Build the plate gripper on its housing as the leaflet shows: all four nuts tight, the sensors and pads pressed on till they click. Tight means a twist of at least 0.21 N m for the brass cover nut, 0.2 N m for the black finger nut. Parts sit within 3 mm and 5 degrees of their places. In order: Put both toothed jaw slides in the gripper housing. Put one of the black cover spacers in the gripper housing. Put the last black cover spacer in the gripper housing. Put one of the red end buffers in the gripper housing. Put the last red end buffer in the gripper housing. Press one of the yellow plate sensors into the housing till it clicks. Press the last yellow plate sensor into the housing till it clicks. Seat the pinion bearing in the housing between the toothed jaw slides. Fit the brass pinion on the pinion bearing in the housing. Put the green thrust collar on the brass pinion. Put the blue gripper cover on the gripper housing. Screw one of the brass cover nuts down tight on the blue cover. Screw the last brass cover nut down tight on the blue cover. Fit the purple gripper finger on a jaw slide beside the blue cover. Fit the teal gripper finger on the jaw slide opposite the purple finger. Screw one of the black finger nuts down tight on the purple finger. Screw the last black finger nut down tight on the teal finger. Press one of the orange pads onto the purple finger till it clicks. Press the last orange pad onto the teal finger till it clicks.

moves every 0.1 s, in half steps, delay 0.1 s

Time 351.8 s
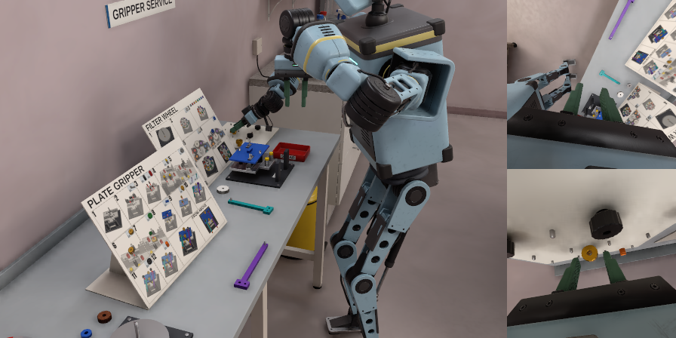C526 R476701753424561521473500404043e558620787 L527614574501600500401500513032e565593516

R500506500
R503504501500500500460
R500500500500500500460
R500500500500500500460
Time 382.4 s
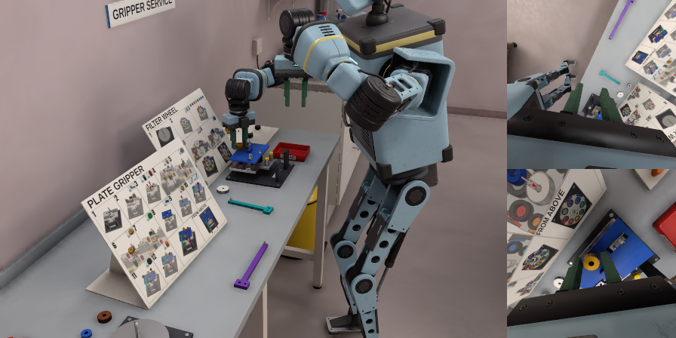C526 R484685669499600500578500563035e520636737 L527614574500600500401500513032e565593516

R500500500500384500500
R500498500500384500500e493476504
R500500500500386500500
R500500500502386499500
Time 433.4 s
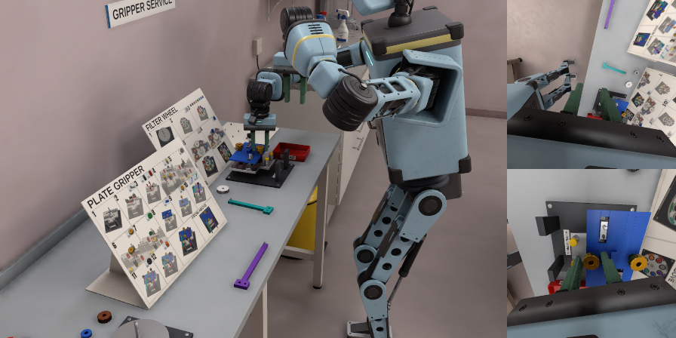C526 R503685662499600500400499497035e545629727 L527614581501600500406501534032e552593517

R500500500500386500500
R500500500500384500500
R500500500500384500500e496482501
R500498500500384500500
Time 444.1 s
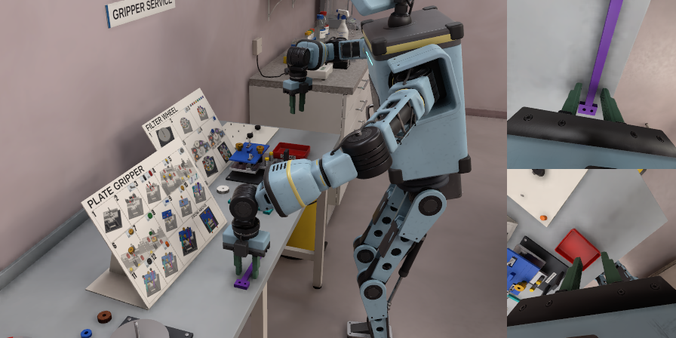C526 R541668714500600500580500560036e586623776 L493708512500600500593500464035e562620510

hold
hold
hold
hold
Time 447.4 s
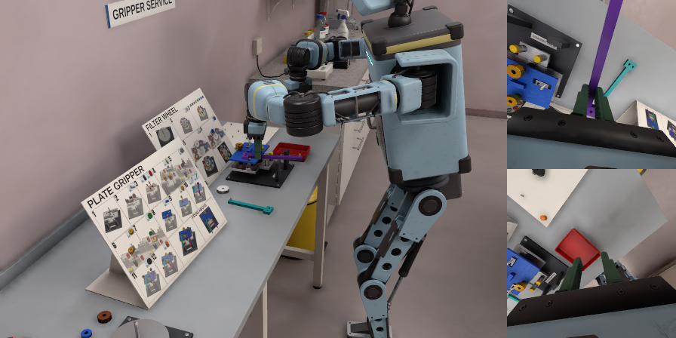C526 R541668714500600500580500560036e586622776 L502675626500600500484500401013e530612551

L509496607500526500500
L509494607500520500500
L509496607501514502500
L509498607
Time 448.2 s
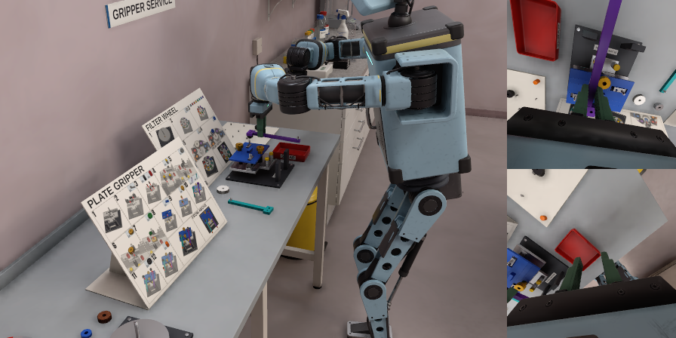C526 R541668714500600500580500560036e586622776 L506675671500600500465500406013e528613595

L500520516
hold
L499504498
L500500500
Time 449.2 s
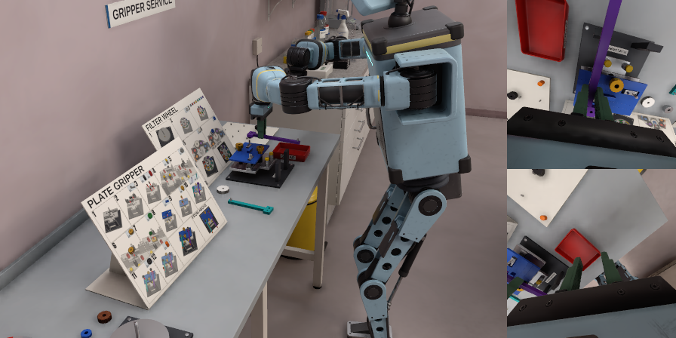C526 R541668714500600500580500560036e586622776 L506678675500600500465500406013e530615601

L493502504500500497500
L492502506499500496500
L494504505
L495508504499500498500
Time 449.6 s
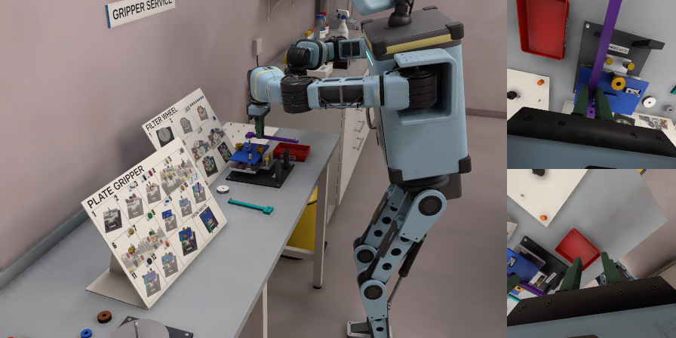C526 R541668714500600500580500560036e586622776 L504679676502600500465500406013e531615604

L498510501500500497500
L500510500
L500510500
L500510500
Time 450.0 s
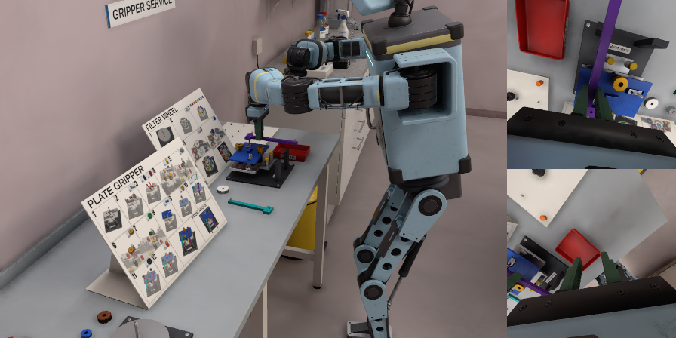C526 R541668714500600500580500560036e586622776 L504681676504600500465501406013e532616605

L500510500
L500510500
L500512500
L500512500
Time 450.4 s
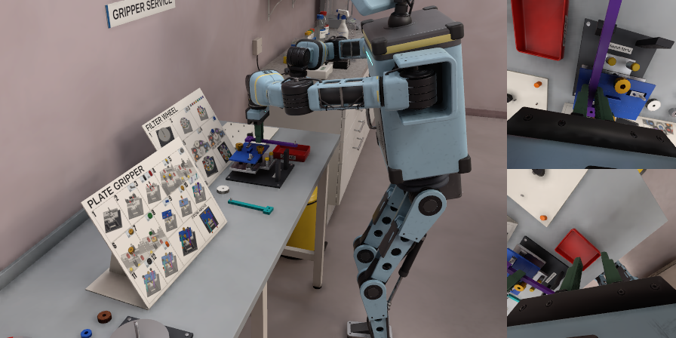C526 R541668714500600500580500560036e586622776 L504683676504600500465501406013e532618606

L500510500
L500510500
L500510500
L500510500499500498500
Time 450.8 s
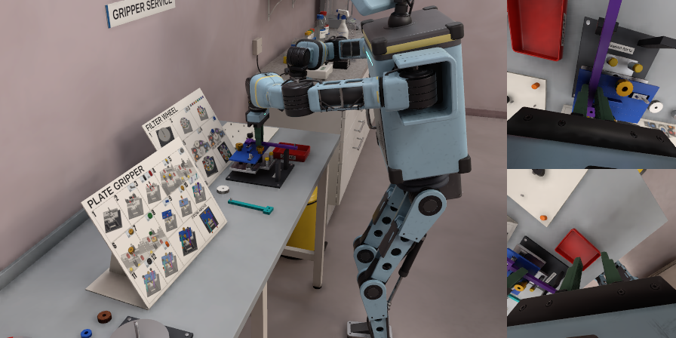C526 R541668714500600500580500560036e586622776 L504686676504600500465501406013e532619606

L500510500
L500512500
L500510500
L502510499
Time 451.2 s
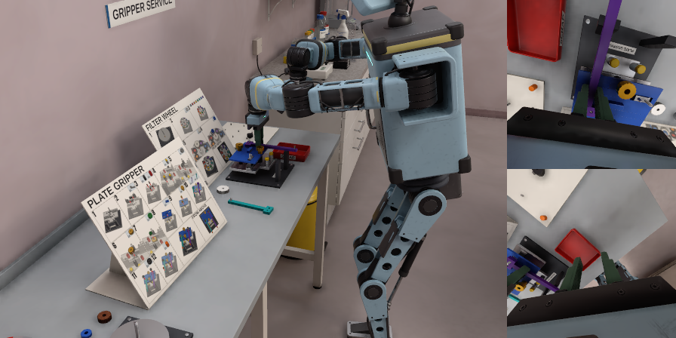C526 R541668714500600500580500560036e586622776 L504688676504600499465501406013e533620607

L500500500
hold
hold
R500498500
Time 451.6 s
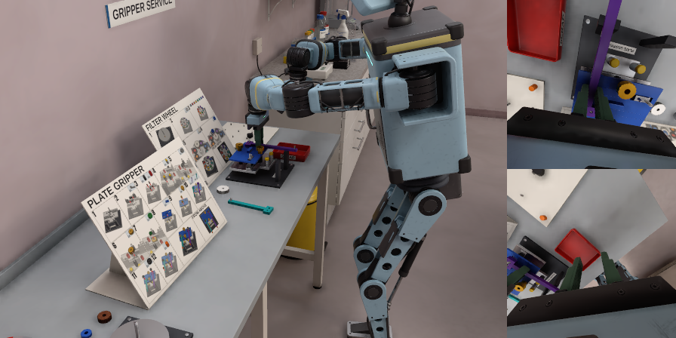C526 R541669714500600500580500560036e586622776 L504688676504600499465501406013e533620607

hold
hold
L502500499
hold
hold
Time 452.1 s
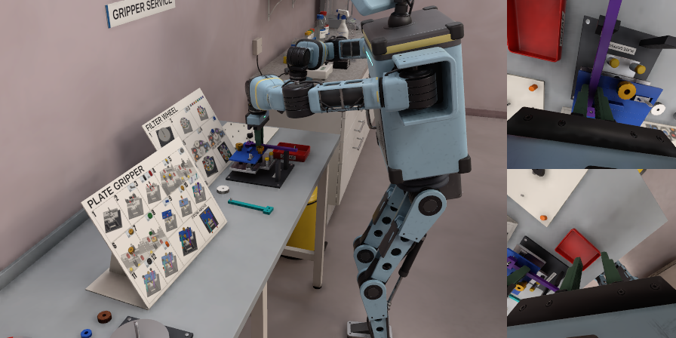C526 R541668714500600500580500560036e586622776 L504688676504600499465501406013e533620607

L500500500500500500510
hold
hold
hold
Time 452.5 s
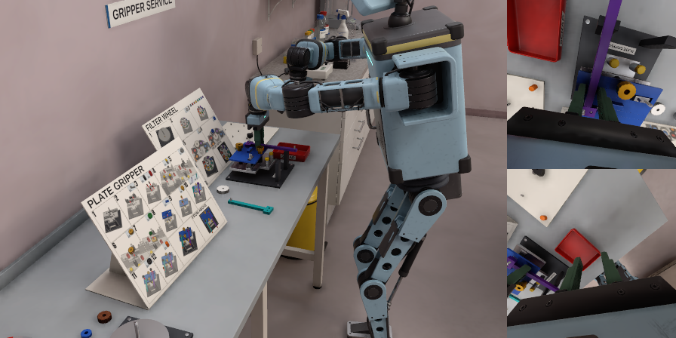C526 R541668714500600500580500560036e586622776 L504688676504600499465501406023e533620607

L500498500
L500486500
L499472498
L501454494
L500444487500504500500
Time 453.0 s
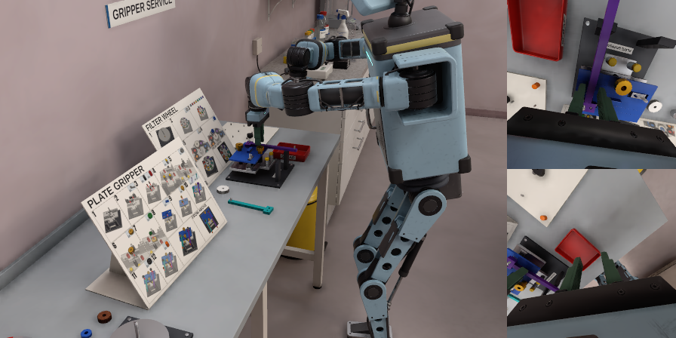C526 R541668714500600500580500560036e586622776 L504684676504600499465501406023e532618606

L500452466500530500500
L501466445500556500500
L497482434500568500500
L497496437500572500500
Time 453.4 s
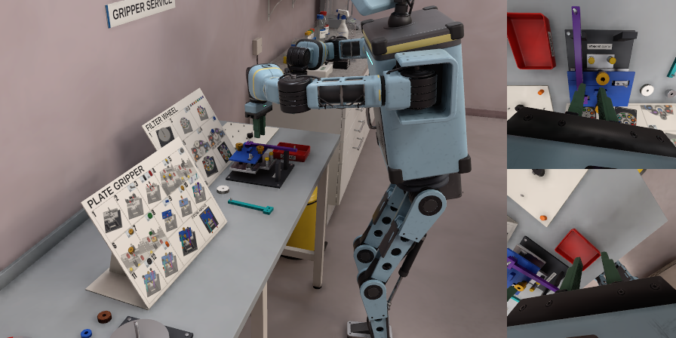C526 R541668714500600500580500560036e586622776 L504674667503600498440500420023e528613597

L498504444500574500500
L499506449500574500503
L497508450498572501500
L497508450499572498500
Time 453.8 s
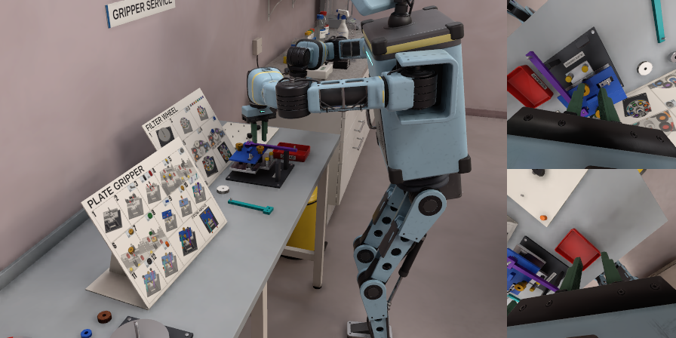C526 R541668714500600500580500560036e586622776 L503675655500600498407500464026e526612584

L499508452499574498500
L498508454500574500500
L500506456502574499500
L500506456500574497503
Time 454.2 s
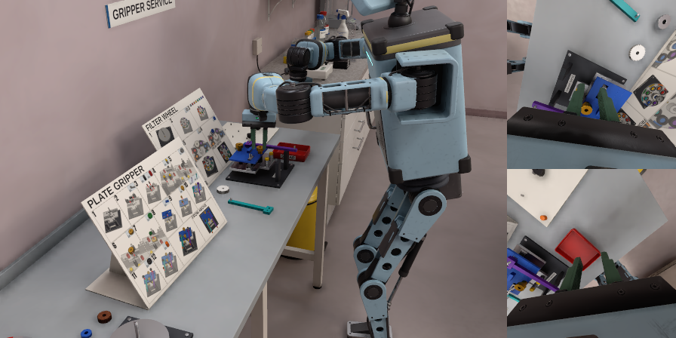C526 R541668714500600500580500560036e586622776 L503677644499600498402499520026e526611573

L498508454499572498500
L498508454500572500504
L498508454502574499500
L498508454500574497500
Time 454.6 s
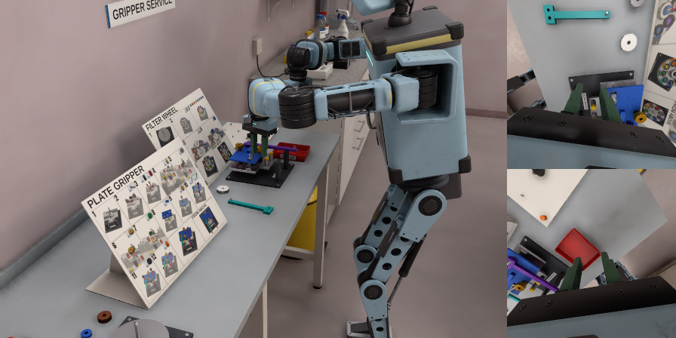C526 R541668714500600500580500560036e586622776 L503678634498600499427499569031e527611563

L500508453499574498500
L501508452499574498503
L500508450500574497500
L499510446500572497500
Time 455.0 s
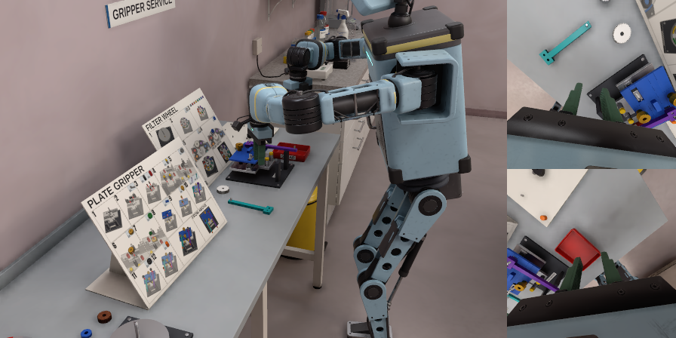C526 R541668714500600500580500560036e586622776 L503680624499600500476500597034e529611553

L498512442499572498500e517492455
L500512438499572498500
L499518430499560498500
L500530425500546497503
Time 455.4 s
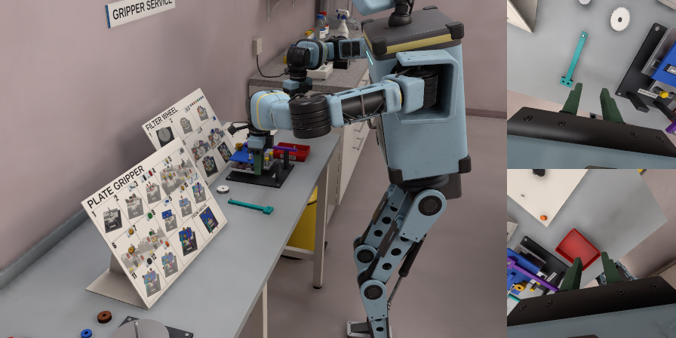C526 R541668714500600500580500560036e586622776 L502682610500600500529500596034e533610543

L499540436500526500500
L498544457500508500500
L499538480
L499526496
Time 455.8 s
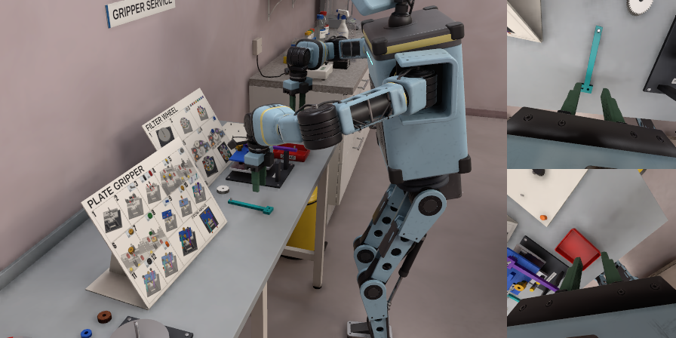C526 R541668714500600500580500560036e586622776 L502691598501600501544499590037e538613534

L500512500
hold
hold
hold
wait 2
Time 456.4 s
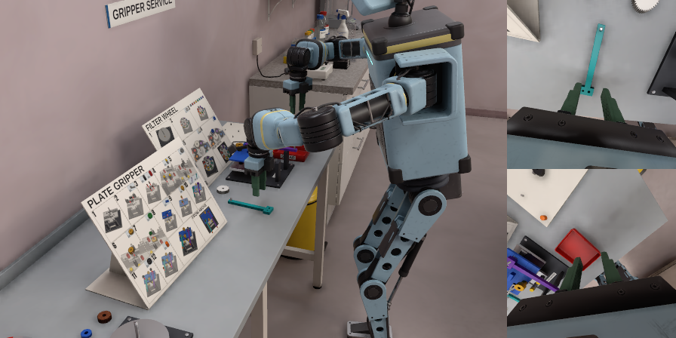C526 R541668714500600500580500560036e586622776 L502694598500600500544499590037e539615534

hold
L492510499500498500500
L485524497
L489538496
L496544498500498500500
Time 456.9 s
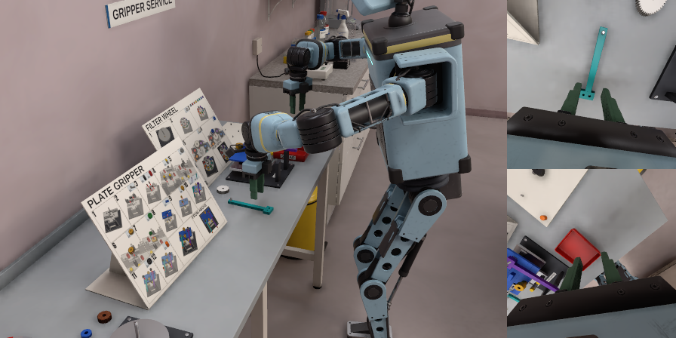C526 R541668714500600500580500560036e586622776 L500697598501600500543499590037e538616535

L500546500
L498542501
L500532500
L500520500
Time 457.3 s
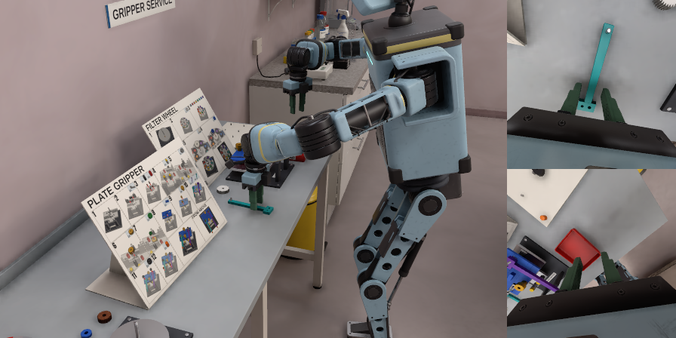C526 R541668714500600500580500560036e586622776 L500707598501600500542499591037e538621537

L500510500
L500504500498500501463
hold
hold
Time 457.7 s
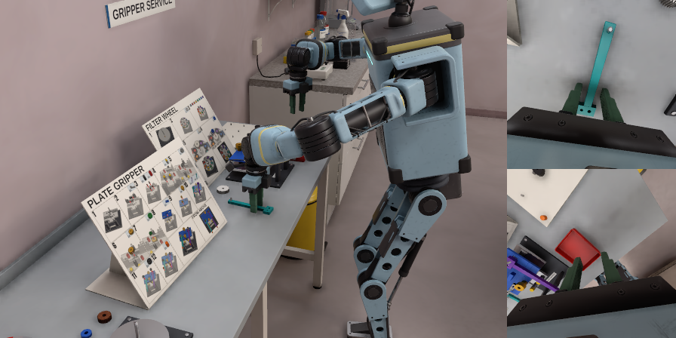C526 R541668714500600500580500560036e586622776 L500709598500600500543500591027e538622538

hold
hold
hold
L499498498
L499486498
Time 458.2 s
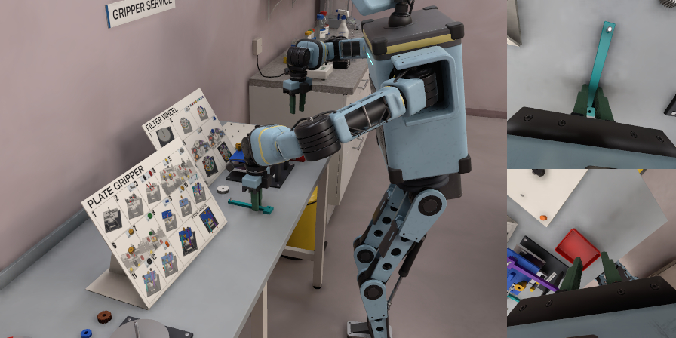C526 R541668714500600500580500560036e586622776 L500709598500600500542500591013e538622538

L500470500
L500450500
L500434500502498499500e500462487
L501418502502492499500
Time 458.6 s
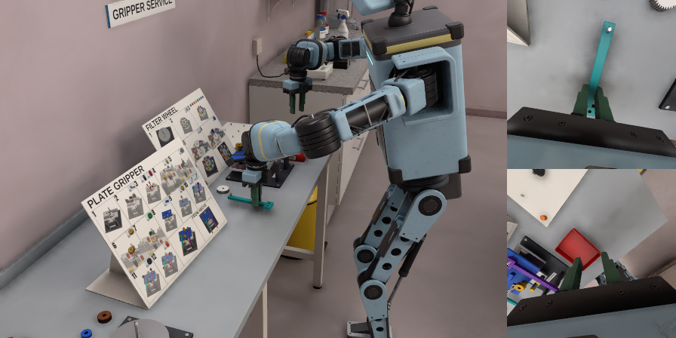C526 R541668714500600500580500560036e586622776 L500703597500600500542500591013e538619536

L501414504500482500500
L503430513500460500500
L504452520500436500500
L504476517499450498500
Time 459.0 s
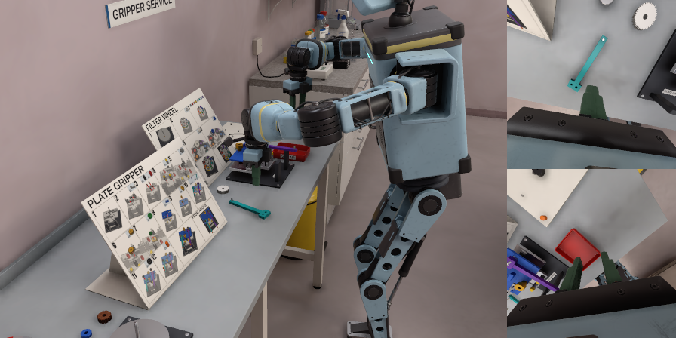C526 R541668714500600500580500560036e586622776 L500685599500600500527500596000e538611534

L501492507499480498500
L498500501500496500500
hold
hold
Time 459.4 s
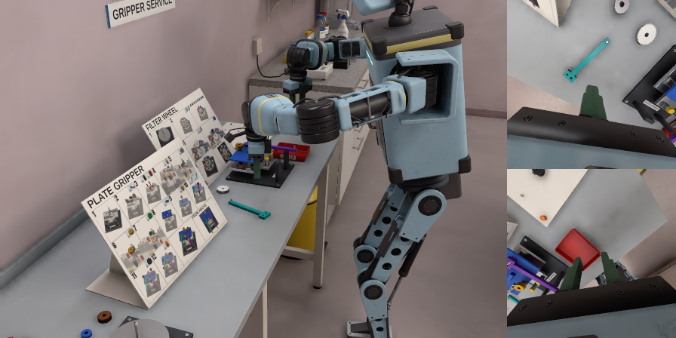C526 R541668714500600500580500560036e586622776 L500682601500600500504500600000e537610535

L498506494500510500510
L496510485500522500521
L495516478500534500500
L494518477500544500512
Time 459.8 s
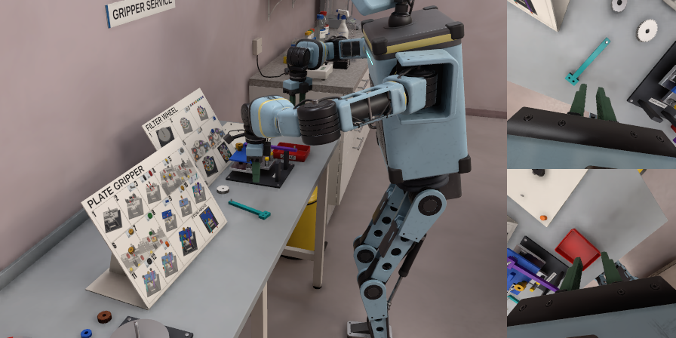C526 R541668714500600500580500560036e586622776 L500683599500600500515500599021e538611534

L492522475502552499500
L492524475502554499505
L493528480500544500500
L494530484500530500500
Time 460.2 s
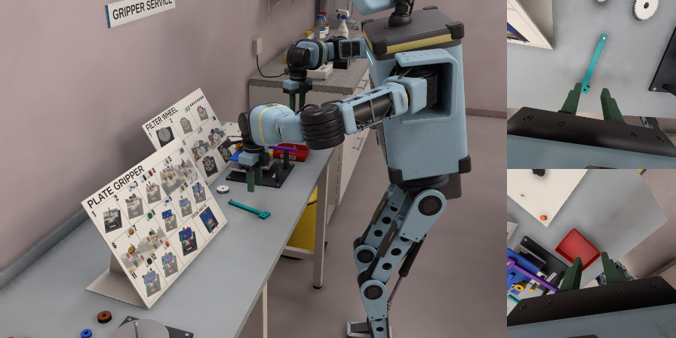C526 R541668714500600500580500560036e586622776 L498689594501600501551499586036e540612532

L498526491500514500500
L499518496
L500508500
hold
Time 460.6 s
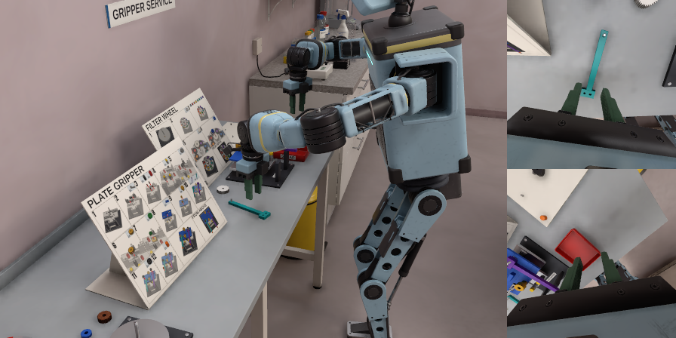C526 R541668714500600500580500560036e586622776 L498694592501600500559499581036e540615531

hold
L500500500
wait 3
L500514500500502500500
L501528502
L501538502
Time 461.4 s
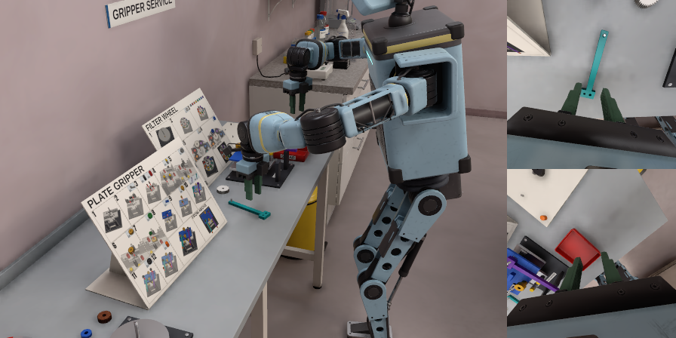C526 R541668714500600500580500560036e586622776 L498695592500600500559499580036e540615532

L500544500
L502546499
L502542499500502500500
L500530500
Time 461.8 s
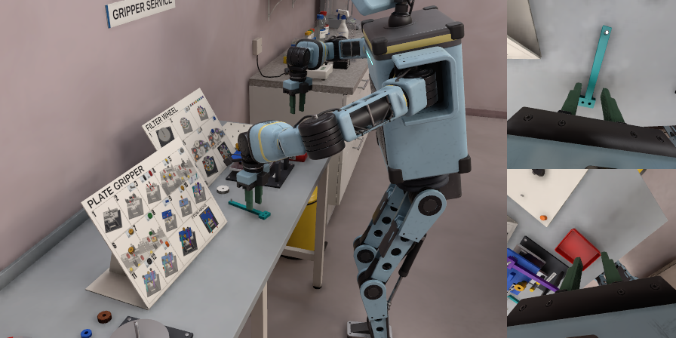C526 R541668714500600500580500560036e586622776 L498704592501600500560499580036e540620534

L500520500
hold
L500502500500500500464
hold
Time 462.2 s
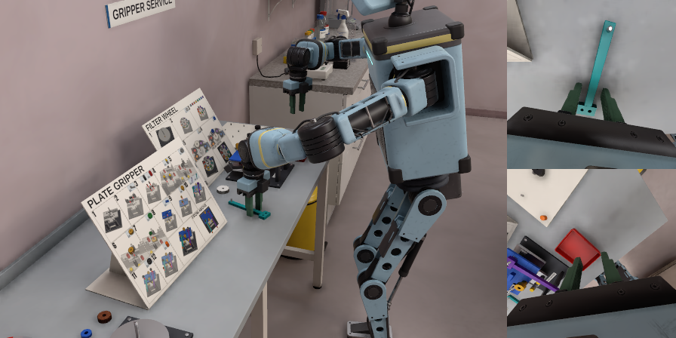C526 R541668714500600500580500560036e586622776 L498709592501600500561499580036e540622535

hold
hold
hold
hold
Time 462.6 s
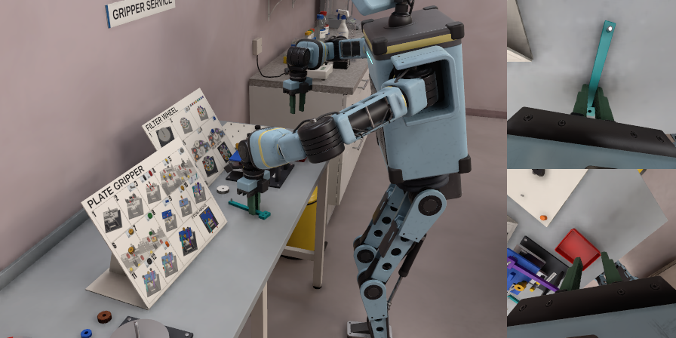C526 R541668714500600500580500560036e586622776 L498709592501600500561499580013e540622535

L500498500
L500486500
L498468501
L498448501e498468491
L501432502500496500500
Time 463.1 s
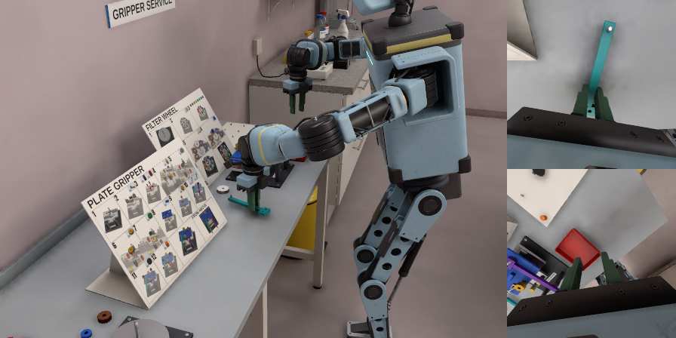C526 R541668714500600500580500560036e586622776 L498704592501600500560499580013e540621534

L502424506500480500500
L502428514500462500500
L505444525500442500500
L507462533500428500500
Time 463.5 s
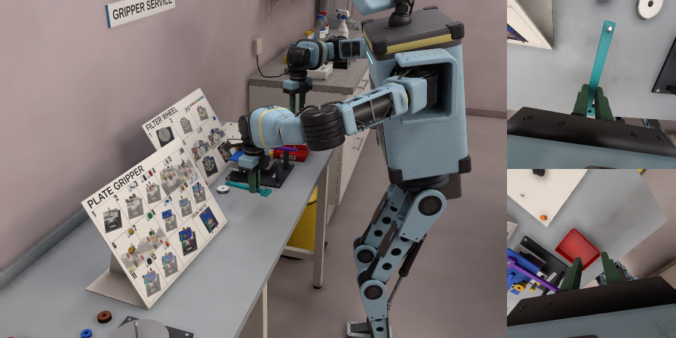C526 R541668714500600500580500560036e586622776 L498688594500600501542499591013e540613532

L507476536500424500500
L505480537500422500500
L507486536500422500500e485494523
L507488533500422500500
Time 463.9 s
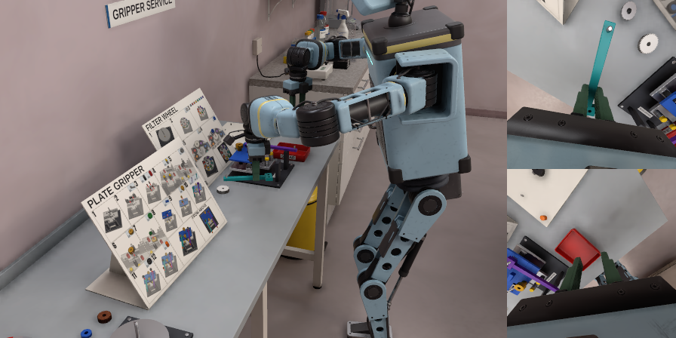C526 R541668714500600500580500560036e586622776 L500683602500600500485500599013e537612535

L507490533498422501500
L505492535498422501500
L505494535501422502500
L506494532501422502500
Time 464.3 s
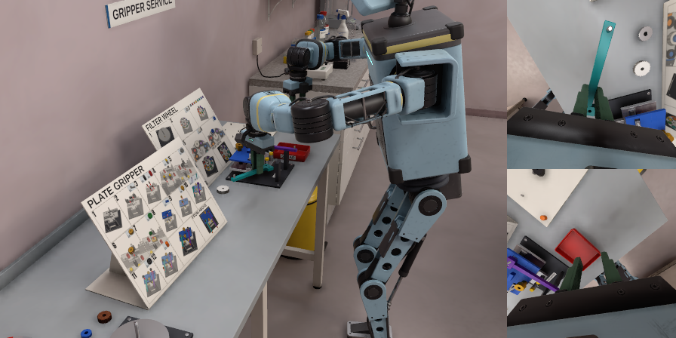C526 R541668714500600500580500560036e586622776 L501681610500600500432500574013e534612541

L506494532500422500500
L507494533500422500500
L507496533498422501500e491498526
L507496533498422501500
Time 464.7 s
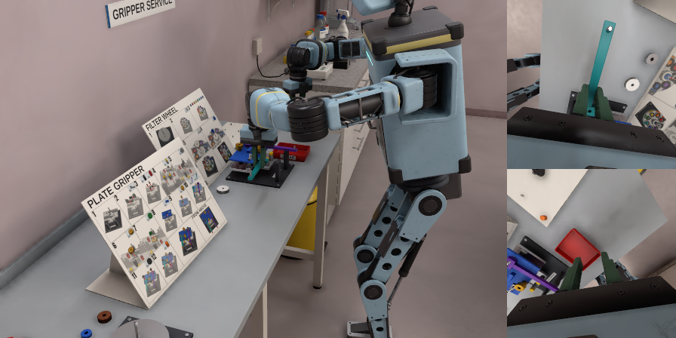C526 R541668714500600500580500560036e586622776 L503680617500600500403500523013e532613546

L505494535501422502500
L508496535500422500500
L507492536500422500500
L508494538501422502500
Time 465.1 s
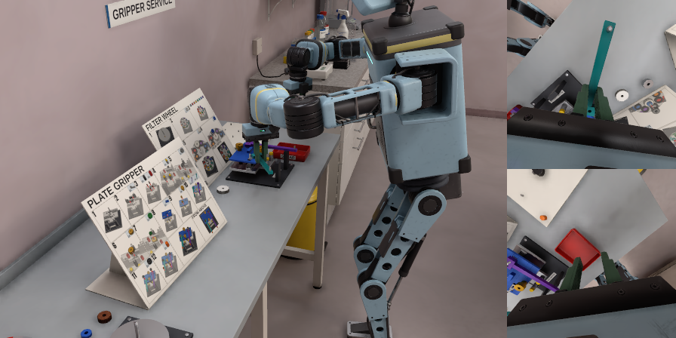C526 R541668714500600500580500560036e586622776 L504678625501600499407501464013e530614552

L506494539501422502500
L508494543500422500500
L510494552500426500500
L511498556500434500500e490500550
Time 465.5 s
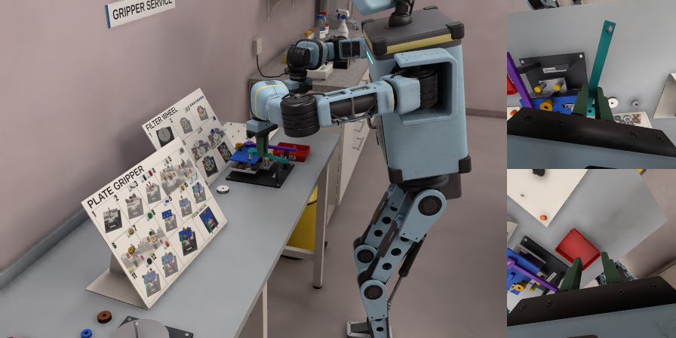C526 R541668714500600500580500560036e586622776 L506677634501600500443501418013e529615559

L513504562500460500500
L513512562500486500500
L508520540
L502522514
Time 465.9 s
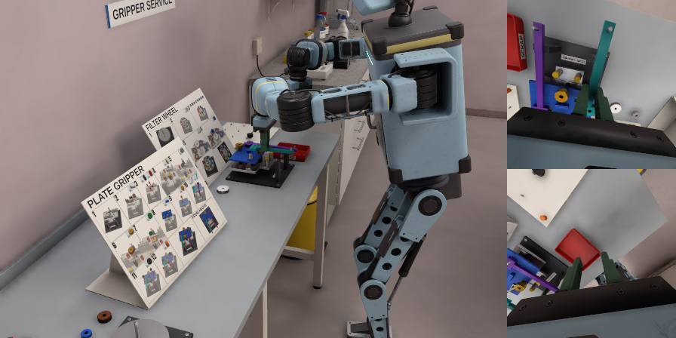C526 R541668714500600500580500560036e586622776 L509679647501600500465501406013e527616571

hold
L500504500
L500500500
hold
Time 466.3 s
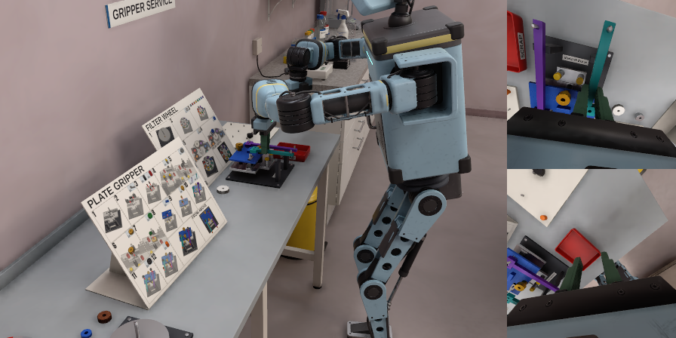C526 R541668714500600500580500560036e586622776 L509681647501600500465501406013e527618573

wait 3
L498500501
L494500502
L490502503
L488502505
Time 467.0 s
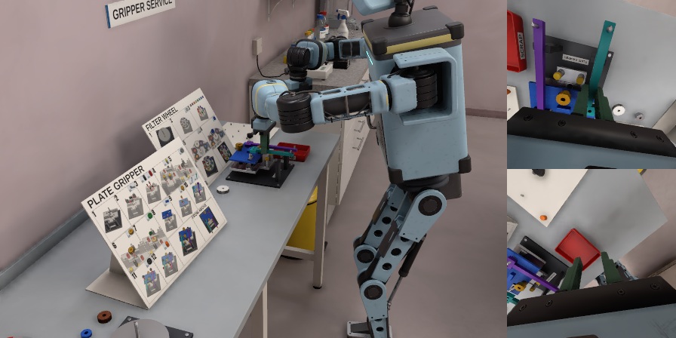C526 R541668714500600500580500560036e586622776 L508681648501600500465501406013e527618573

L490502503
L490502503498498501500
L493504504
L496508501
